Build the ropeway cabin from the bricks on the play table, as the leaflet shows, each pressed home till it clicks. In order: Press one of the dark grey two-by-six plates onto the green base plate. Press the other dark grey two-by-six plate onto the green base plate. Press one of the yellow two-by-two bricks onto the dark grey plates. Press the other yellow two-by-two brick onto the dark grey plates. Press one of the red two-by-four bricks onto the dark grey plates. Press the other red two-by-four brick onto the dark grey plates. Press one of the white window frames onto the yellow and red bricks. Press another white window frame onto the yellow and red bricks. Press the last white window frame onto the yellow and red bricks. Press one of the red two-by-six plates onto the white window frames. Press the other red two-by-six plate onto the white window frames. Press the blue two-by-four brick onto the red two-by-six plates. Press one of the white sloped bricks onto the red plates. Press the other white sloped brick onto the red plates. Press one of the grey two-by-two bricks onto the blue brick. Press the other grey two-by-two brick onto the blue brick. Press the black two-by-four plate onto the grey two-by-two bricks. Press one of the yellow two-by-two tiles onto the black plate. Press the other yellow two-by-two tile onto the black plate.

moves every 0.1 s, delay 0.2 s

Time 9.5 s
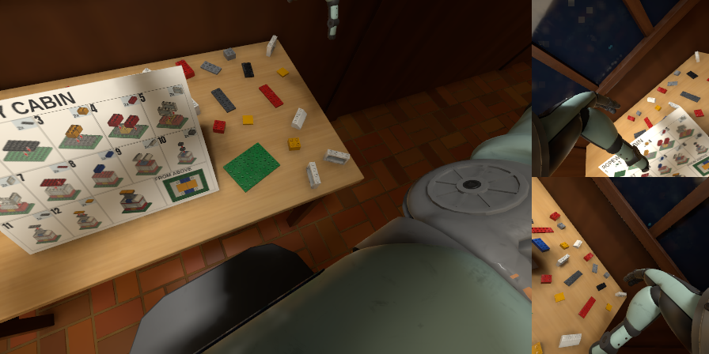C565 R527567361500600499446501584081t513480598i518598598m503600599e606531310 L453526312500600500550500413081t513510603i518411604m503410605e414483235 E470555

R471534512501498500500
R470534511501498500500
R470534510501498500500
R471534510501498500500
R473535510501498500500
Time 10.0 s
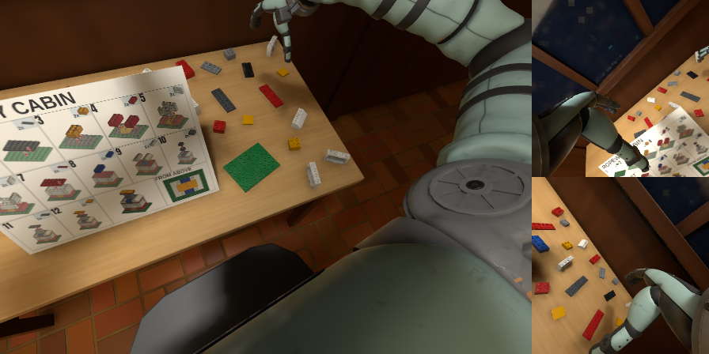C565 R510587369500600499443501582081t513478596i518601596m503601598e592551323 L453526312500600500550500413081t513510603i518411604m503410605e414483235 E470555

R475537510
R476539508
R477540507
R478540506
R479539506
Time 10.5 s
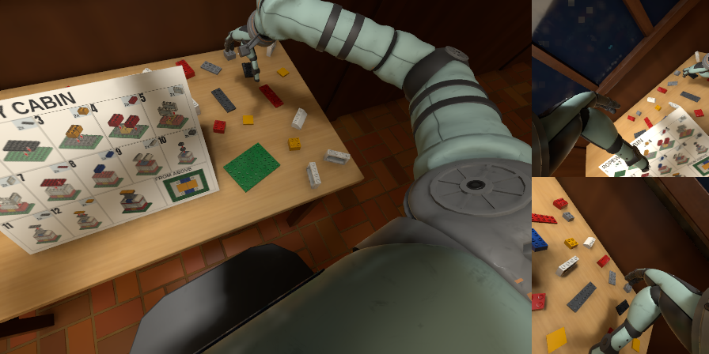C565 R496608375500600499441501581081t513478596i518601596m503601598e578567327 L454526312500600500550500413081t513510603i518411604m503410605e415483235 E470555

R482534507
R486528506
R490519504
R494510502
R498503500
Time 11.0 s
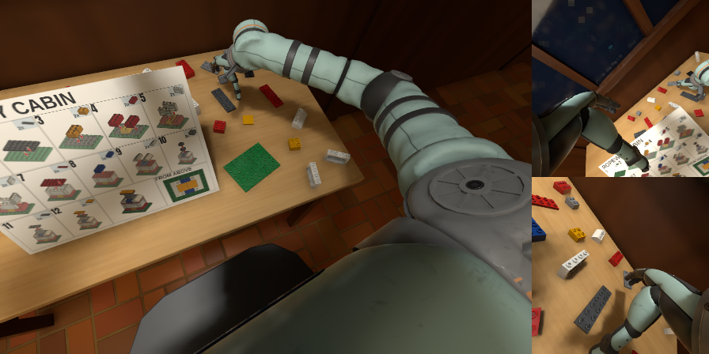C565 R485628379500600499441501581081t513478596i518601596m503601598e565579326 L454526311500600500550500413081t513510603i518411604m503410605e415483235 E470555

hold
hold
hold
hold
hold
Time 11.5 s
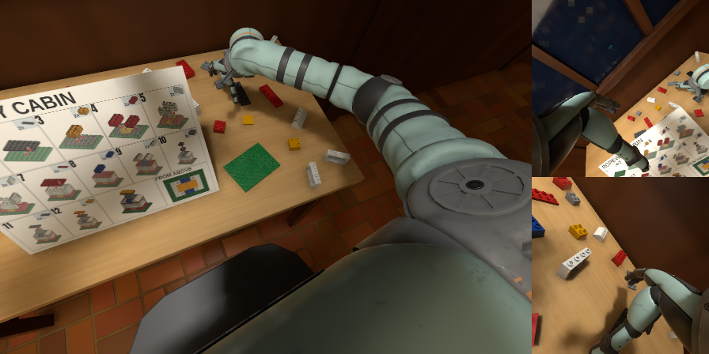C565 R483632379500600500441500581081t513478596i518601596m503601598e563580326 L454526311500600500550500413081t513510603i518411604m503410605e415483235 E470555

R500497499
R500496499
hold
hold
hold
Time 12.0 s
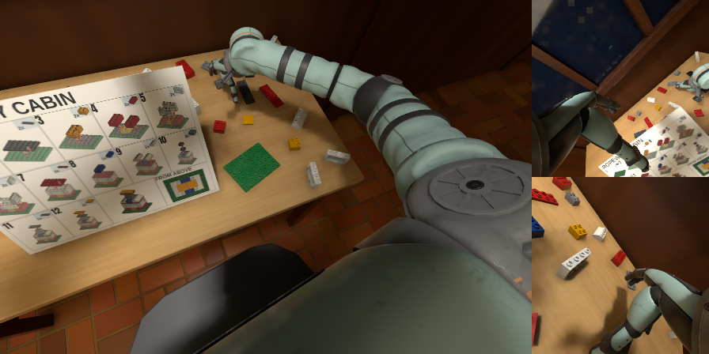C565 R483631379500600500441500581081t513478596i518601596m503601598e563580326 L454526311500600500550500413081t513510603i518411604m503410605e415483235 E470555

R503499501500501500500t500502502m500501500
R507500503500503500500t500506504i500497502m500498501
R513502508500506500500t500501501i500499501m500498501
R519505512500509500500t500504502i500498501
R523507514500511500500t500513504i500492503m500495501
